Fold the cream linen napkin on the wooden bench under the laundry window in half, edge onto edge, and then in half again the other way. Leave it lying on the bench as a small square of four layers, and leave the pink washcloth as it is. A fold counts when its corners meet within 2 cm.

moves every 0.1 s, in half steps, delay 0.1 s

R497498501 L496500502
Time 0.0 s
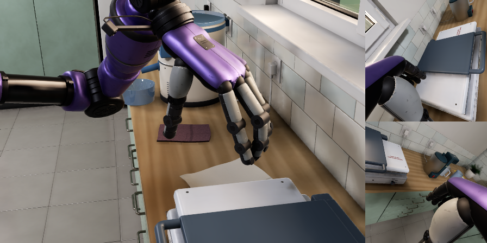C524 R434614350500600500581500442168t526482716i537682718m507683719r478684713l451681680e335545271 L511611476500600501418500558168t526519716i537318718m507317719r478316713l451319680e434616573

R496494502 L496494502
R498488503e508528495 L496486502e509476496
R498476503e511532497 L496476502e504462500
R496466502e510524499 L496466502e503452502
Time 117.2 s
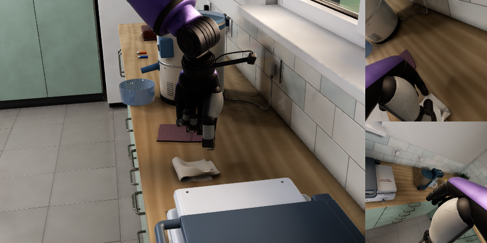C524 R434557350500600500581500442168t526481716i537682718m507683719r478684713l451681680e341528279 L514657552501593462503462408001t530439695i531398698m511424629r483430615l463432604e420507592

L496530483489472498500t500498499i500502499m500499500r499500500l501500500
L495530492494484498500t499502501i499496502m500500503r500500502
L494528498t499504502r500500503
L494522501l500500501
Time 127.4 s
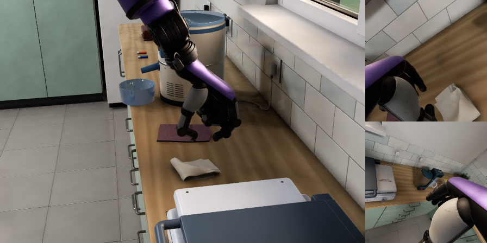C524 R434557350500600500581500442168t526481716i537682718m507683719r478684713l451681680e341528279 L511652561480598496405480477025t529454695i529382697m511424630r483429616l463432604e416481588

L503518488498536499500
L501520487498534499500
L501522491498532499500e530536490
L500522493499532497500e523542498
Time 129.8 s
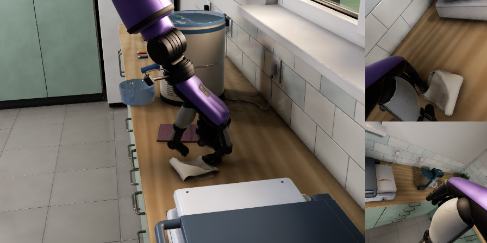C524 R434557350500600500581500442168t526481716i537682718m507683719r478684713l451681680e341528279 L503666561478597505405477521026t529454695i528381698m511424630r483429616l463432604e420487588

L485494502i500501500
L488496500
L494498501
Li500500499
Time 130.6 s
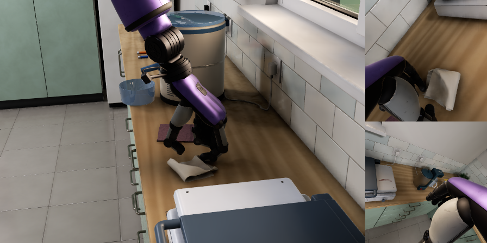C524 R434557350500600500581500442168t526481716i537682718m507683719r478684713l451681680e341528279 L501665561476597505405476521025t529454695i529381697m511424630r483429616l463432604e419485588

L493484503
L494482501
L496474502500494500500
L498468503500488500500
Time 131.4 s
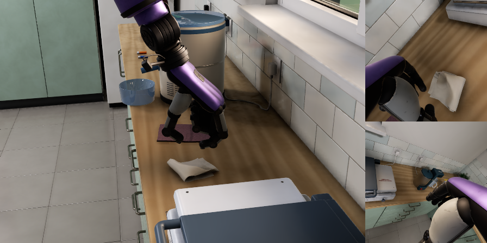C524 R434557350500600500581500442168t526481716i537682718m507683719r478684713l451681680e341528279 L501653563478598500402478502025t529454695i529381697m511424630r483429616l463432604e415475586

L499486521500466500500
L501490529500464500500
L499492535502466501500
L499494539502468501500
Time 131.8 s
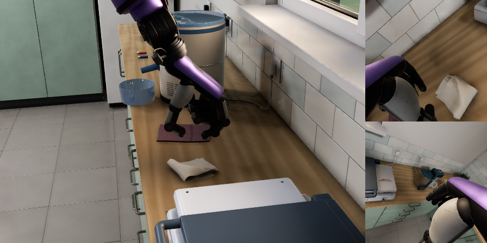C524 R434557350500600500581500442168t526481716i537682718m507683719r478684713l451681680e341528279 L502651567480598495404479479025t529454695i529381697m511424630r483429616l463432604e410475590

L499496528500480500500
hold
L496500502503500499500
L497500501
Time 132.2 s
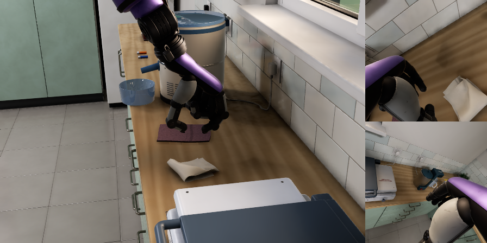C524 R434557350500600500581500442168t526481716i537682718m507683719r478684713l451681680e341528279 L503650571480598492408479468025t529454695i529381697m511424630r483429616l463432604e410475590

hold
hold
hold
L469508485500508496500
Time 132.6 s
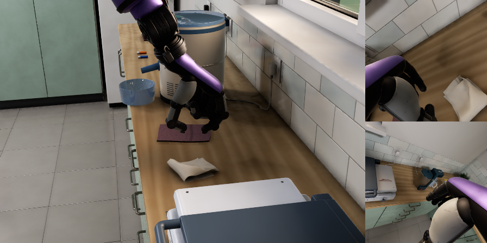C524 R434557350500600500581500442168t526481716i537682718m507683719r478684713l451681680e341528279 L503650571481598493408479468025t529454695i529381697m511424630r483429616l463432604e410476591

L441518470503516492500
L429524462503520488500
L436524462501522487500
L446526466501522491500
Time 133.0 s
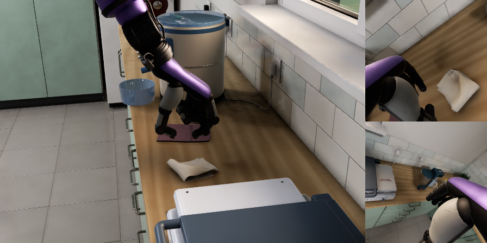C524 R434557350500600500581500442168t526481716i537682718m507683719r478684713l451681680e341527279 L491654565489599498403488480025t529454695i529381697m511424630r483429616l463432604e400480599

L456528472502520494500
L464530478500514496500
L471530482499510494500
L478530486
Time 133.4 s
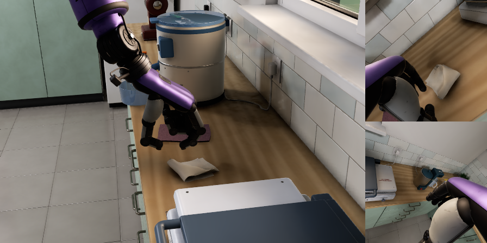C524 R434557350500600500581500442168t526481716i537682718m507683719r478684713l451681680e341528279 L485660560494600500401494491025t529454695i529381697m511424630r483429616l463432604e395487604

L483528489499502497500
L486524491
L488520493
L490512496
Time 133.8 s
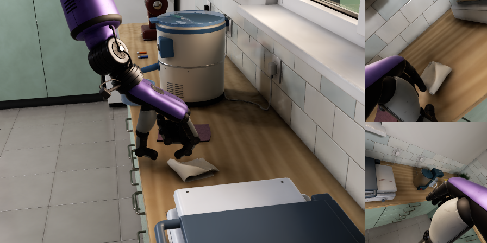C524 R434557350500600500581500442168t526481716i537682718m507683719r478684713l451681680e341528279 L482665557496600500400496493025t529454695i529381697m511424630r483429616l463432604e396492605

L490504496
L489500495
L487498494
L483498494
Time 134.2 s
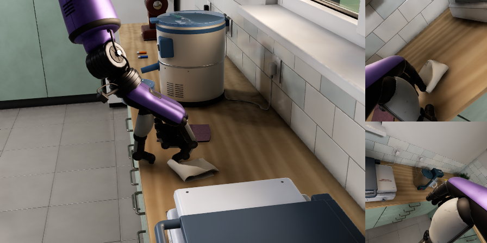C524 R434557350500600500581500442168t526481716i537682718m507683719r478684713l451681680e341528279 L480667556496600500400496493025t529454695i529381697m511424630r483429616l463432604e396492605

L480498494
L485498498
hold
hold
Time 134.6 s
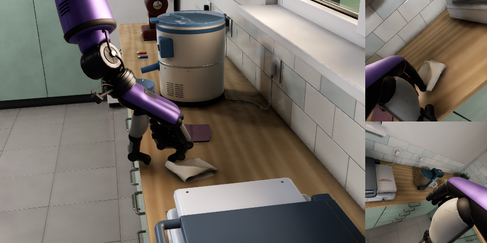C524 R434557350500600500581500442168t526481716i537682718m507683719r478684713l451681680e341528279 L477666554497600500400497493025t529454695i529381697m511424630r483429616l463432604e396492605

hold
L496496510
L497490517
L502480520499496502500
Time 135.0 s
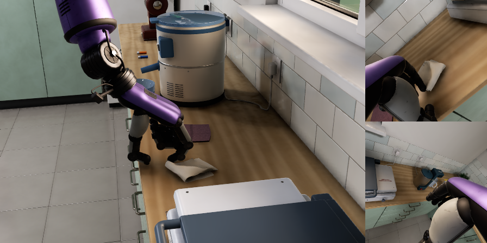C524 R434557350500600500581500442168t526481716i537682718m507683719r478684713l451681680e341528279 L477665556496600500400496493025t529454695i529381697m511424630r483429616l463432604e395491605

L505470518498494503500
L511462516498494506500
L516456520500492507500
L525458525499488509500
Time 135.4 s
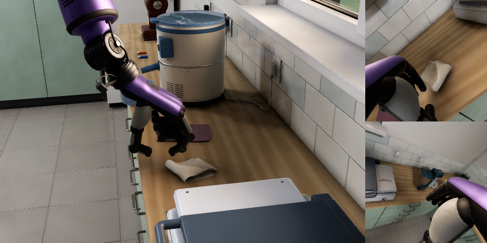C524 R434557350500600500581500442168t526481716i537682718m507683719r478684713l451681680e341528279 L479659559493600499401493488025t529454695i529381697m511424630r483429616l463432604e394483603

L535466531499484509500
L550474534498484511500
L563480535498484511500e556502471
L575482538497482508500
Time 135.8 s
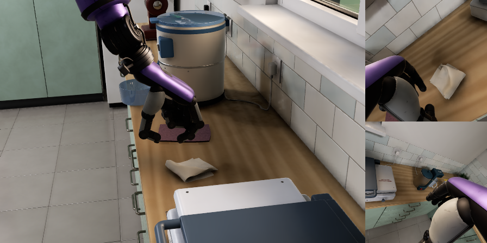C524 R434557350501600500581500442168t526481716i537682718m507683719r478684713l451681680e341528279 L490652566483598495405483476025t529454695i529381697m511424630r483429616l463432604e401477597

L578484542498482506500
L554490531501488503500
L520494513
hold
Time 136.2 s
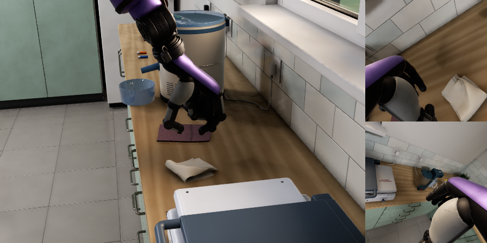C524 R434557350500600500581500442168t526481716i537682718m507683719r478684713l451681680e341528279 L502651571478597492408476468025t529454695i529381697m511424630r483429616l463432604e408477592

L492496502
hold
hold
L474512470502500497500
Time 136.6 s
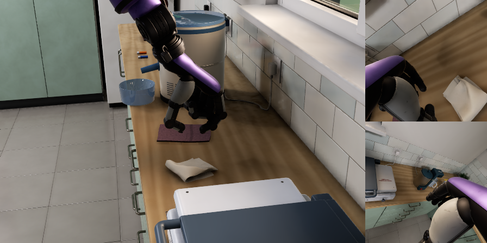C524 R434557350500600500581500442168t526481716i537682718m507683719r478684713l451681680e341527279 L501650571480598493408479467025t529454695i529381697m511424630r483429616l463432604e407477593

L447520441503500492500
L436524429505500489500
L443522433505500489500
L451528443503502492500
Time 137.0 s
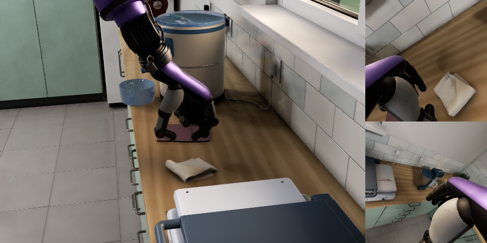C524 R434557350500600500581500442168t526481716i537682718m507683719r478684713l451681680e341527279 L492654560487599495407487467025t529454695i529381697m511424630r483429616l463432604e403483598

L459530456502502494500
L467528470500500496500
L474524481502500497500
L484522492501500498500
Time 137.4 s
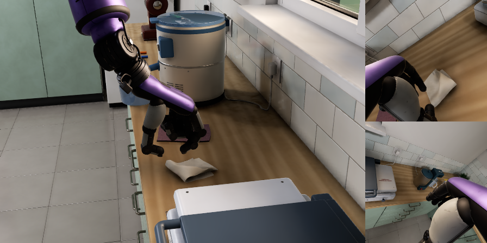C524 R434557350500600500581500442168t526481716i537682718m507683719r478684713l451681680e341527279 L486659551495600498406495467025t529454695i529381697m511424630r483429616l463432604e403489600

L493524500
L498524503
L500518504
L499512502
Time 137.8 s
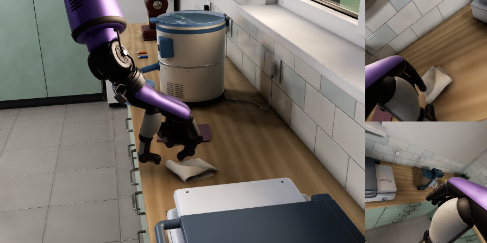C524 R434557350500600500581500442168t526481716i537682718m507683719r478684713l451681680e341528279 L485664550495600498406495467025t529454695i529381697m511424630r483429616l463432604e405493600

L499504502
L504502505
L509500508
L510500506
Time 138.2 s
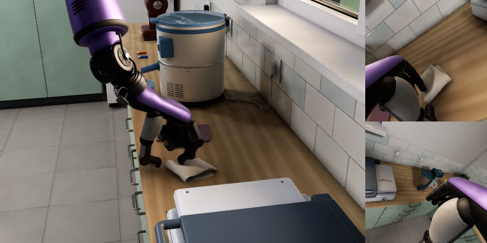C524 R434557350500600500581500442168t526481716i537682718m507683719r478684713l451681680e341528279 L486665550495600498406494467025t529454695i529381697m511424630r483429616l463432604e406494600

L507498507
L504492505
L501484503
L501476503
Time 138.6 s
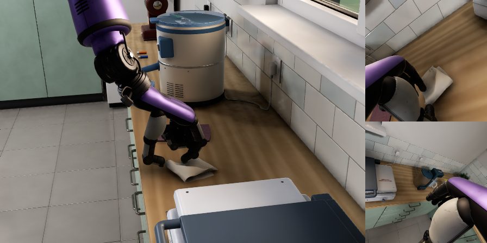C524 R434557350500600500581500442168t526481716i537682718m507683719r478684713l451681680e341528279 L488665551495600498406494467025t529454695i529381697m511424630r483429616l463432604e406493600

L500472504500500500500
L507472516497500505500
L517472530496500510500
L533470549494500513500
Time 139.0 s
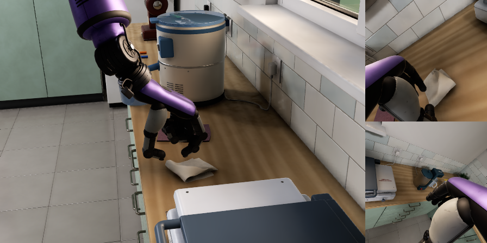C524 R434557350500600500581500442168t526481716i537682718m507683719r478684713l451681680e341527279 L489659553492600498406492466025t529454695i529381697m511424630r483429616l463432604e404487599

L540468561494500513500
L548466570495500511500
L547466572497500508500
L538472559500500504500
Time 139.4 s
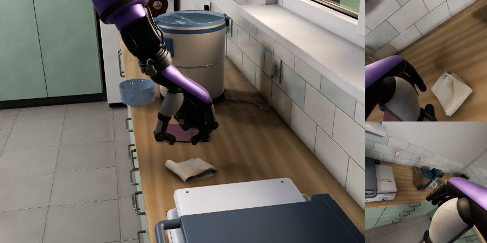C524 R434557350500600500581500442168t526481716i537682718m507683719r478684713l451681680e341528279 L497653565481598493407480468025t529454695i529381697m511424630r483429616l463432604e406479595

L517484532
hold
hold
L496498500502500497500
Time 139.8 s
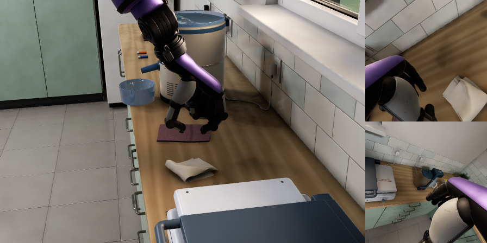C524 R434557350500600500581500442168t526481716i537682718m507683719r478684713l451681680e341528279 L501650571479598493408478468025t529454695i529381697m511424630r483429616l463432604e407478593

hold
hold
hold
hold
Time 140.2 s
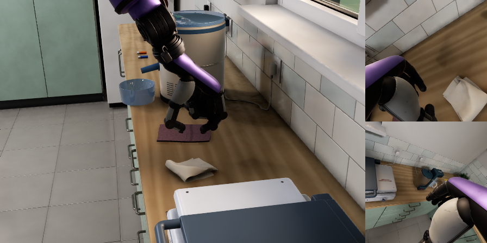C524 R434557350500600500581500442168t526481716i537682718m507683719r478684713l451681680e341528279 L502650571480598493408479468025t529454695i529381697m511424630r483429616l463432604e407478594

L494498501
hold
hold
L497500501
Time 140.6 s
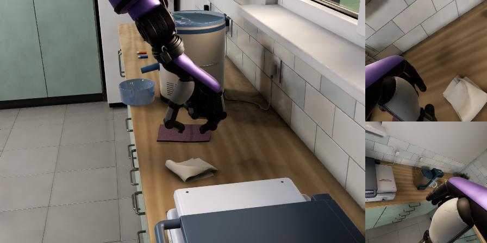C524 R434557350500600500581500442168t526481716i537682718m507683719r478684713l451681680e341527279 L501650571480598493408479468025t529454695i529381697m511424630r483429616l463432604e407477594

hold
L495500497
L475508475502500497500
L455518448503500492500
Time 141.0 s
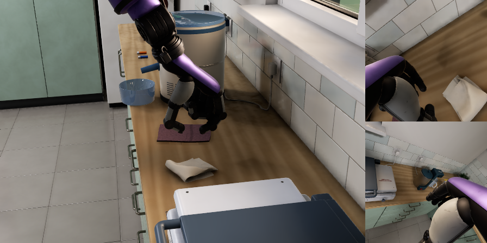C524 R434557350500600500581500442168t526481716i537682718m507683719r478684713l451681680e341527279 L501650570481598493408479468025t529454695i529381697m511424630r483429616l463432604e406478594

L443526433504500490500
L444526432504500490500
L450528440504500490500
L457528452503502492500
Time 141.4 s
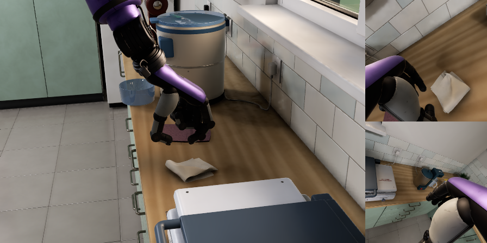C524 R434557350500600500581500442168t526481716i537682718m507683719r478684713l451681680e341527279 L490655557489599496407488466025t529454695i529381697m511424630r483429616l463432604e402485599

L465528466502502494500
L475526480500500496500
L486524489499500497500
L494524498
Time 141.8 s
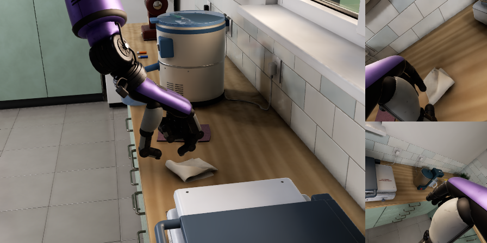C524 R434557350500600500581500442168t526481716i537682718m507683719r478684713l451681680e341527279 L485660550496600499406496466025t529454695i529381697m511424630r483429616l463432604e404491600

L498522503
L498520503
L499514502
L501506503
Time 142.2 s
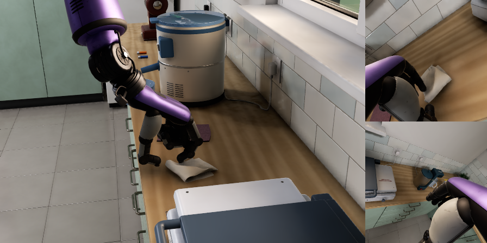C524 R434557350500600500581500442168t526481716i537682718m507683719r478684713l451681680e341528279 L484665550495600498406494467025t529454695i529381697m511424630r483429616l463432604e406494600

L504502505
L508500505
L510500506
L507500507
